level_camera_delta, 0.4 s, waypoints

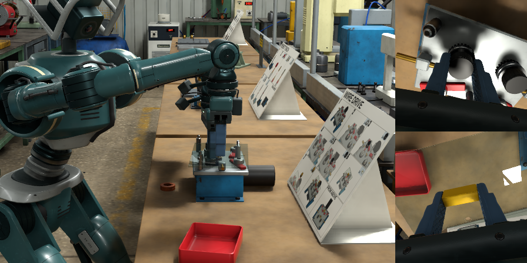R 54 374 1418, 0 100 0, 6 0 100, 43. L 42 446 1643, 0 100 0, -12 0 99, 30. Base. Camera 554, 0 23 97, 100 -1 0

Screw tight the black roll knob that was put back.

R500500500500500500490 L502500499500559500470 B500500500
